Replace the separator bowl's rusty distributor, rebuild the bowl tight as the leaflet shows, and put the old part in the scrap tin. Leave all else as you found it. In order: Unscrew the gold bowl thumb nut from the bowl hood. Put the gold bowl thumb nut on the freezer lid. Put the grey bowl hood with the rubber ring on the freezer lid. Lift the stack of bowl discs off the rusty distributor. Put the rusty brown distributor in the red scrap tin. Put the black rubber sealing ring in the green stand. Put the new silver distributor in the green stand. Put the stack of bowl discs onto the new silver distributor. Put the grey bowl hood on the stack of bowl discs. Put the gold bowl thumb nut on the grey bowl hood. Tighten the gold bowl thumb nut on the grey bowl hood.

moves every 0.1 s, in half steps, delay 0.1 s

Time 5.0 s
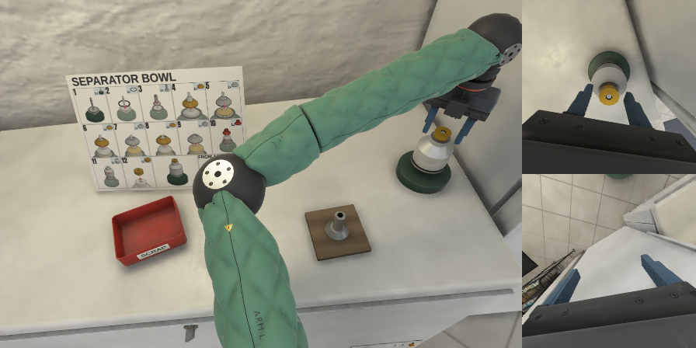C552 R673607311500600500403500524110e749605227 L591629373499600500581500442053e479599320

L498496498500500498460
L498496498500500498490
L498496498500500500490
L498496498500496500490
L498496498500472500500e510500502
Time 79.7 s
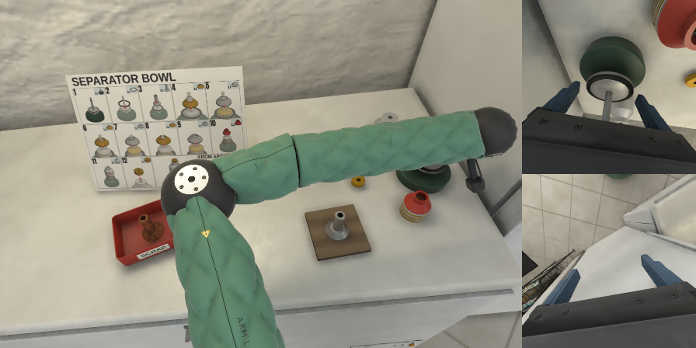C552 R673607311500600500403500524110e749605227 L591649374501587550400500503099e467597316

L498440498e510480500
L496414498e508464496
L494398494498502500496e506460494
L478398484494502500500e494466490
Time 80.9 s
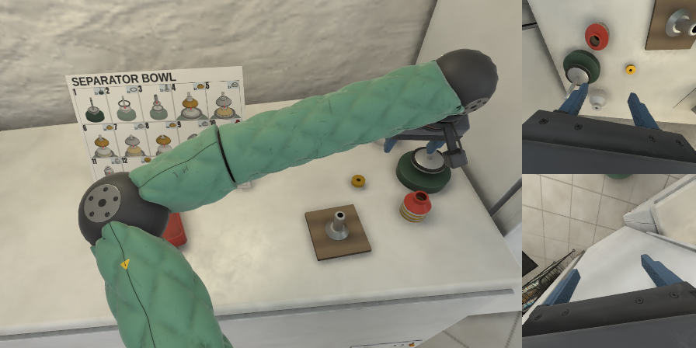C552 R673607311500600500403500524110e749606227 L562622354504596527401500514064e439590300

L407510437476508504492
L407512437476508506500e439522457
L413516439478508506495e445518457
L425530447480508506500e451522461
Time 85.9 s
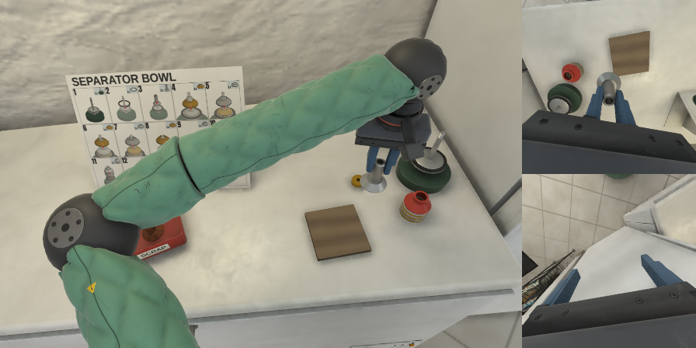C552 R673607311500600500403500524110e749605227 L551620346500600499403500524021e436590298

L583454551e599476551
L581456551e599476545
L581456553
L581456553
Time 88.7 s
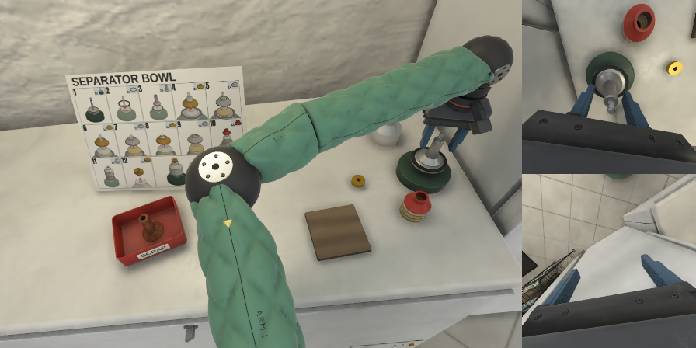C552 R673607311500600500403500524110e749605227 L592638372500600500403500524050e477593318

L496480498
L496452498
L496426494502500500503
L492412486504502498500e506466494
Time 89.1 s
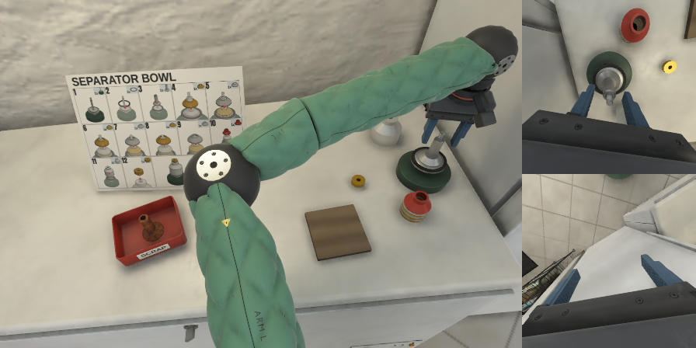C552 R673607311500600500403500524110e749605227 L591632372500600500403500524050e477592318

L483430466508504498515
L469466440516506496500
L459508425520506494512
L453532417522508492500
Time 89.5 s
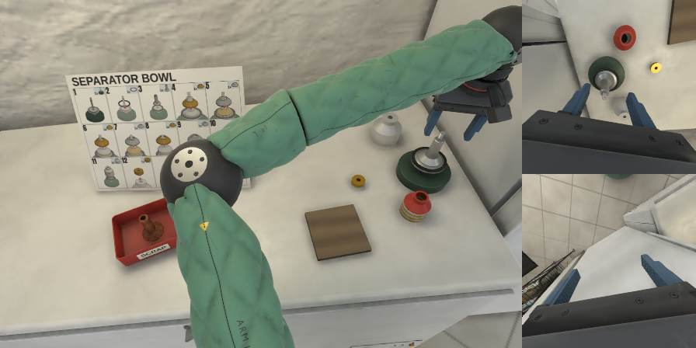C552 R673607311500600500403500524110e749605227 L587621363502600509404499527075e471585315

L459552423520508492508e426528475
L467568432518506494500
L477570450512504496500
L486562474504504498500
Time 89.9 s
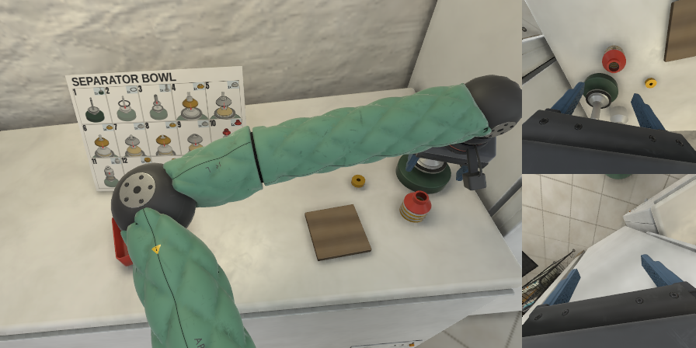C552 R673606311500600500403500524110e749605227 L579633348507597523405500532085e454590309

L494544490502502498500
hold
L498500496500500500504
hold
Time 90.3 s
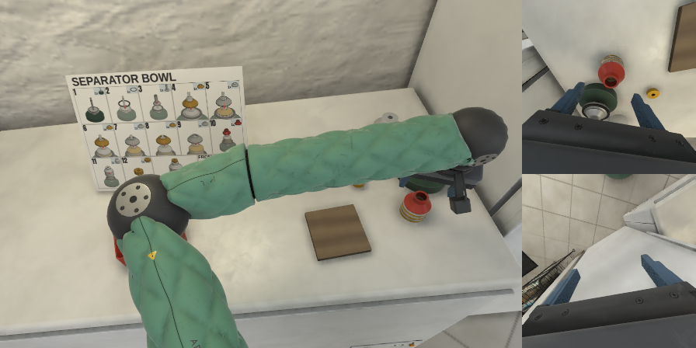C552 R673607311500600500403500524110e749605227 L578641346508597525405500533085e450595308

hold
L500498500500500500497
hold
hold
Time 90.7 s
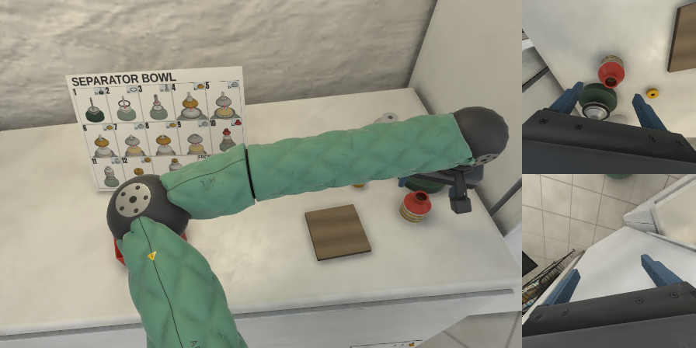C552 R673607311500600500403500524110e749605227 L578641346508597524406500533087e450595308

hold
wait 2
L496498498
hold
hold
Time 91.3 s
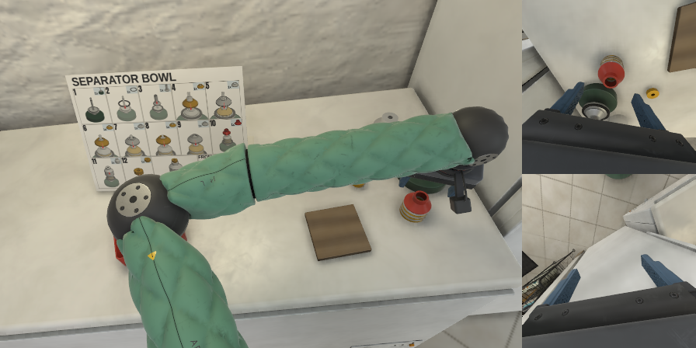C552 R673607311500600500403500524110e749605227 L578641346508597524406500533086e450595308

L498496498
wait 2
L498522498
L498546498e502524506
L498568498e506532508
L498570498e504536508
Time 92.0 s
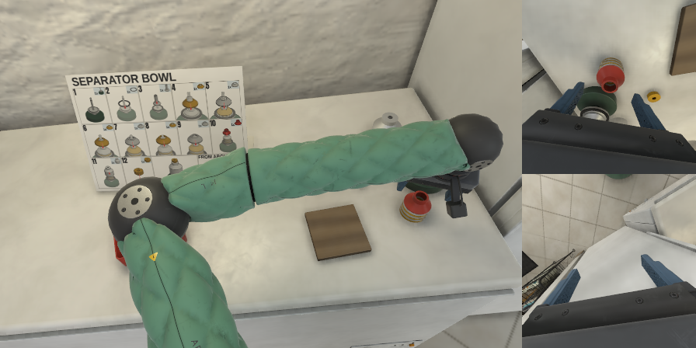C552 R673607311500600500403500524110e749605227 L578646346508597524406500533086e449597308

L498568496e506538508
L498550498e504528506
L498534498
L498518498
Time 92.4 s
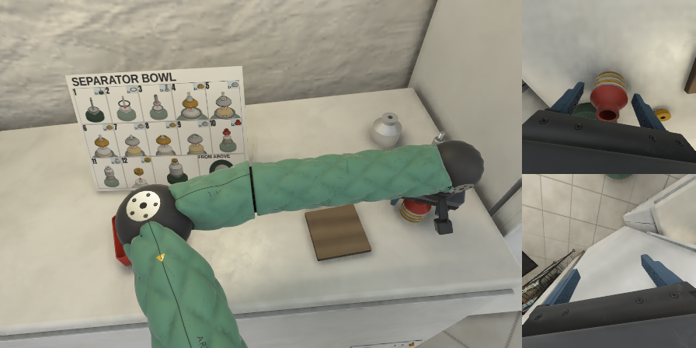C552 R673607311500600500403500524110e749605227 L578661346508597524406500533086e449604309

L498508498
hold
hold
L498500498500500500460
L498500498500500500460
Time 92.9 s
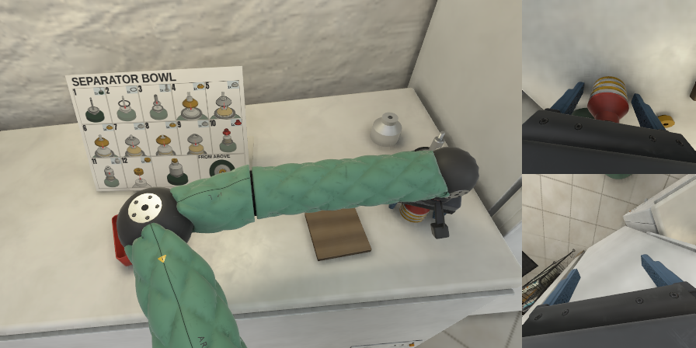C552 R673607311500600500403500524110e749605227 L578663346508597525406500533086e449605309

L498500498500500500460
L498500500500500500460
L498500500500500500490
L498500500500500500490
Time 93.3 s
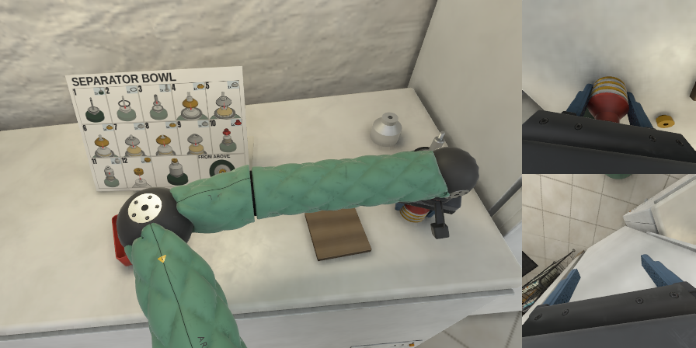C552 R673607311500600500403500524110e749605227 L578663346509597525406500533058e449605309

L498496500500500500490
L498480498
L498460498
L500448498
L500450498
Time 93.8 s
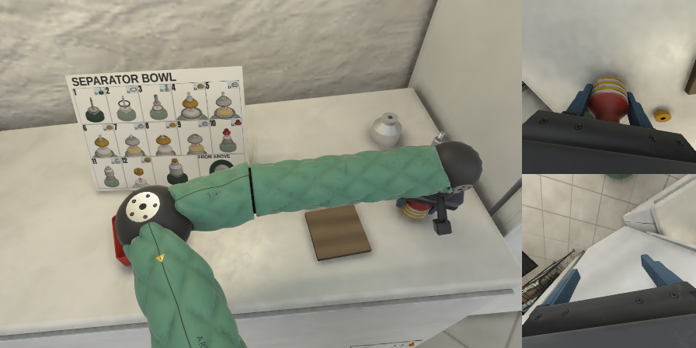C552 R673607311500600500403500524110e749605227 L578658346509597524406500533058e449603308

L498468498
L498488498
hold
hold
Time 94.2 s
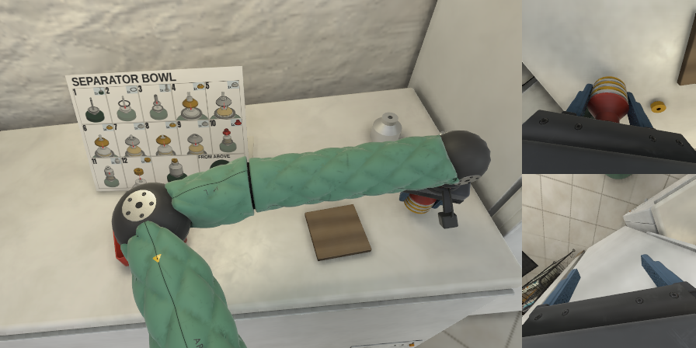C552 R673607311500600500403500524110e749605227 L578653346508597524406500533058e449601308

hold
hold
L498464498e508486502
L500432500e514470502
L504402508e518458502
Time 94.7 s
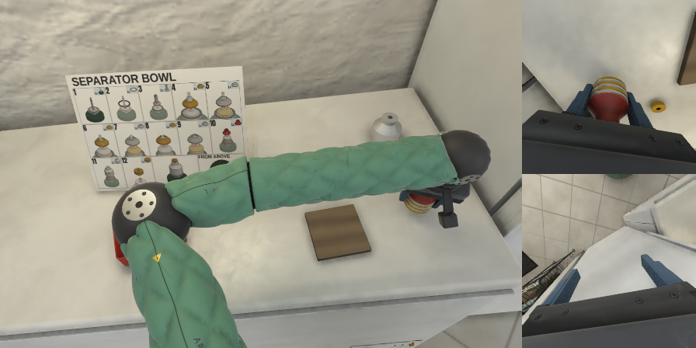C552 R673607311500600500403500524110e749605227 L578651346508597524406500533058e449600308

L510396520
L521398542
L531412560
L537428575e566474525
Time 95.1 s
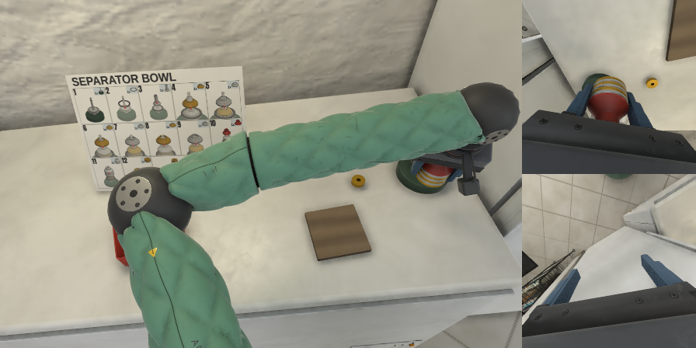C552 R673606311500600500403500524110e749605227 L581628353509597524406500533058e456589310

L539440581e570478525
L537464577e568490525
L531498564e560508525
L519540542e538526521
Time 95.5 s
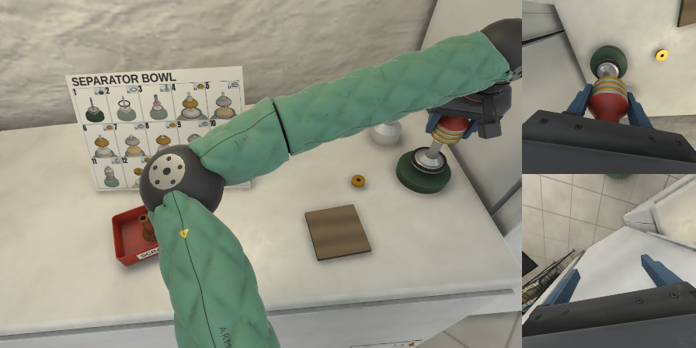C552 R673607311500600500403500524110e749605227 L588619368508597524406500533058e466585313

L506570518e518540516
L498570502e506544512
L496556498e506536510
L498542498e508526508
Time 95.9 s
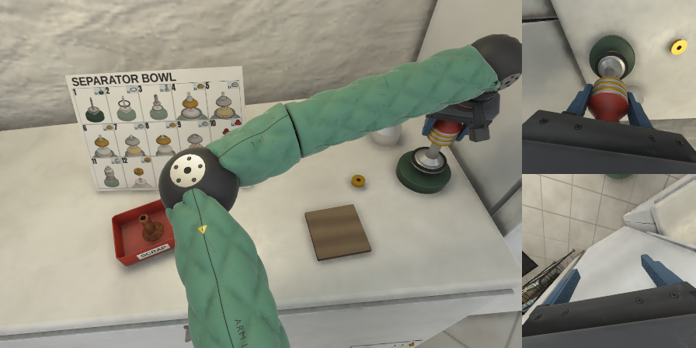C552 R673607311500600500403500524110e749605227 L591631374508597524406500533058e469591315

L498538496
L498544498
L498548498
L498538498
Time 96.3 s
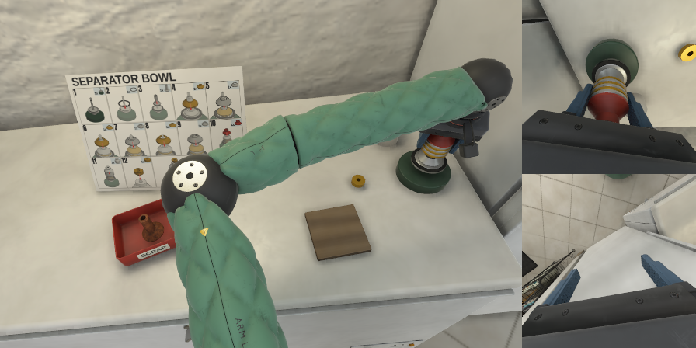C552 R673607311500600500403500524110e749605227 L591641373508597525406500533058e468595316

L498524498
L498506498
hold
hold
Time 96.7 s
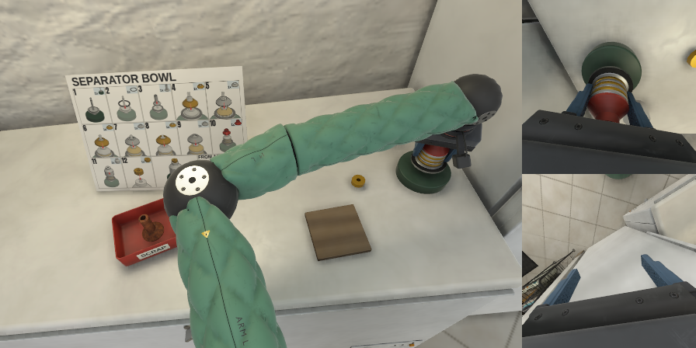C552 R673607311500600500403500524110e749605227 L591647373509597525406500533058e468598316

hold
L496500500500500500528
hold
hold
hold
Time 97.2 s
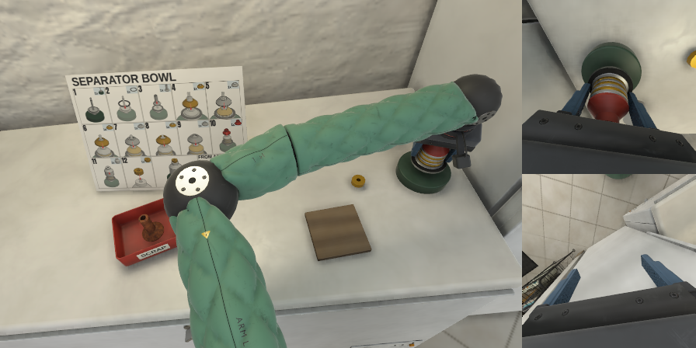C552 R673607311500600500403500524110e749605227 L591647373508597525406500533076e468598316

L498496498
hold
L498492496
L498470498e512488502
L498440500
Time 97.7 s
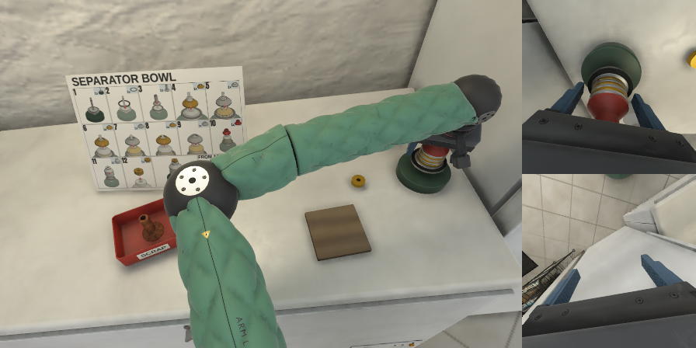C552 R673607311500600500403500524110e749605227 L591647373508597525406500533086e468598316

L498412500
L496402504498500500496
L486404526494498502500e528464502
L473428550488496504495
